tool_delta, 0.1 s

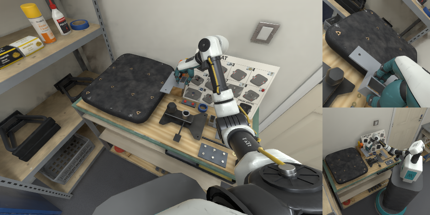R 112 458 537, 0 100 0, -94 0 35, 22, tips 16 28 124, 21 65 125, 5 64 125, -10 43 56, -22 42 51. Base. Head -20 50. Camera 677, 0 78 63, 100 0 0

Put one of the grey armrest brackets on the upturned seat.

R498539522500499507485t501531488i500480493m500484493r500499500l500500500 B500500500
